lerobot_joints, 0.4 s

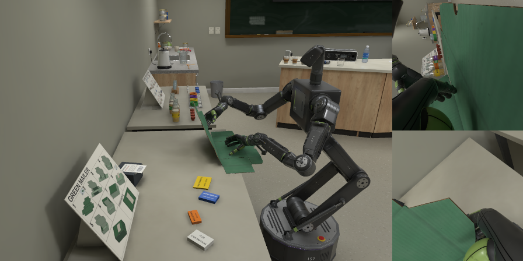R joints 39 28 -23 93 52 -62 86, 613 -121 929, 22 90 -37, 82 -37 -43, 50, tips 15 15 124, 21 79 125, 4 80 125, -12 80 122, -27 82 109. L joints 29 33 -55 113 20 -38 -41, 497 25 813, 84 -4 -55, 1 100 -5, 96, tips 14 11 123, 21 -107 124, 4 -106 125, -13 -107 121, -28 -104 102. Torso joints 363. Base. Camera 753 1662 1610, -3 -93 -38, -100 4 -1
{"right_j1.pos": 38.7, "right_j2.pos": 28.0, "right_j3.pos": -23.3, "right_j4.pos": 93.0, "right_j5.pos": 52.4, "right_j6.pos": -62.4, "right_j7.pos": 86.4, "right_grip.pos": 52, "right_thumb_x.pos": 15.0, "right_thumb_y.pos": 14.8, "right_thumb_z.pos": 124.3, "right_index_x.pos": 20.6, "right_index_y.pos": 79.0, "right_index_z.pos": 125.1, "right_middle_x.pos": 4.5, "right_middle_y.pos": 79.6, "right_middle_z.pos": 125.0, "right_ring_x.pos": -12.0, "right_ring_y.pos": 79.7, "right_ring_z.pos": 121.6, "right_little_x.pos": -27.1, "right_little_y.pos": 82.1, "right_little_z.pos": 109.1, "left_j1.pos": 29.4, "left_j2.pos": 33.3, "left_j3.pos": -54.9, "left_j4.pos": 113.0, "left_j5.pos": 20.3, "left_j6.pos": -37.7, "left_j7.pos": -40.7, "left_grip.pos": 100, "left_thumb_x.pos": 13.7, "left_thumb_y.pos": 10.9, "left_thumb_z.pos": 123.2, "left_index_x.pos": 21.5, "left_index_y.pos": -107.1, "left_index_z.pos": 123.7, "left_middle_x.pos": 3.9, "left_middle_y.pos": -106.4, "left_middle_z.pos": 125.0, "left_ring_x.pos": -12.7, "left_ring_y.pos": -106.7, "left_ring_z.pos": 121.4, "left_little_x.pos": -27.9, "left_little_y.pos": -104.4, "left_little_z.pos": 102.2, "t1.pos": 362.5, "forward.pos": 0.0, "left.pos": 0.0, "turn_left.pos": 0.0}

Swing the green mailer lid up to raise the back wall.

{"right_j1.pos": 42.0, "right_j2.pos": 31.7, "right_j3.pos": -21.0, "right_j4.pos": 83.6, "right_j5.pos": 61.6, "right_j6.pos": -64.2, "right_j7.pos": 74.9, "right_grip.pos": 53, "right_thumb_x.pos": 15.0, "right_thumb_y.pos": 14.4, "right_thumb_z.pos": 124.3, "right_index_x.pos": 20.5, "right_index_y.pos": 78.9, "right_index_z.pos": 125.1, "right_middle_x.pos": 4.5, "right_middle_y.pos": 79.1, "right_middle_z.pos": 125.0, "right_ring_x.pos": -11.7, "right_ring_y.pos": 79.1, "right_ring_z.pos": 121.6, "right_little_x.pos": -27.7, "right_little_y.pos": 81.7, "right_little_z.pos": 109.1, "left_j1.pos": 28.9, "left_j2.pos": 33.1, "left_j3.pos": -55.5, "left_j4.pos": 110.8, "left_j5.pos": 20.6, "left_j6.pos": -37.0, "left_j7.pos": -40.7, "left_grip.pos": 92, "left_thumb_x.pos": 37.7, "left_thumb_y.pos": -3.0, "left_thumb_z.pos": 125.2, "left_index_x.pos": 27.5, "left_index_y.pos": -91.3, "left_index_z.pos": 127.4, "left_middle_x.pos": 4.0, "left_middle_y.pos": -106.2, "left_middle_z.pos": 124.9, "left_ring_x.pos": -12.5, "left_ring_y.pos": -105.9, "left_ring_z.pos": 122.3, "left_little_x.pos": -27.8, "left_little_y.pos": -104.4, "left_little_z.pos": 102.3, "t1.pos": 362.0, "forward.pos": -0.2, "left.pos": 0.0, "turn_left.pos": 0.0}
